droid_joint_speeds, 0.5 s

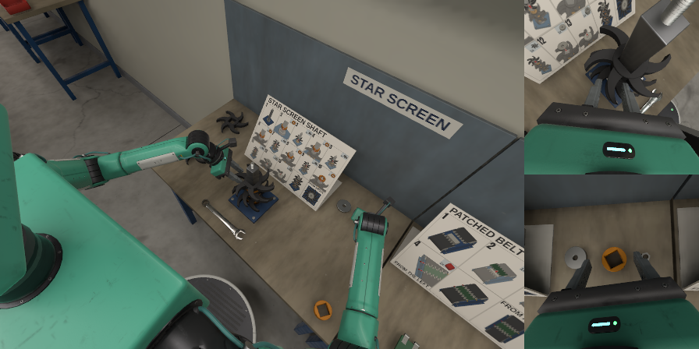R joints 23 32 -25 80 -154 57 19, 704 -369 63, 58 -1 -82, 0 -100 1, 80. L joints 22 35 -41 111 -130 67 -13, 540 108 146, 30 -51 -81, -85 -52 1, 36. Torso joints 777. Base. Camera 147 -255 956, 46 30 -83, 57 -82 2

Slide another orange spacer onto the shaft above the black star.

[0.04, -0.06, -0.02, -0.17, -0.02, -0.10, -0.03, 0.27, -0.01, 0.06, 0.05, 0.09, 0.05, 0.05, 0.02, 0.67, 0.001, 0.000, 0.000, 0.000]
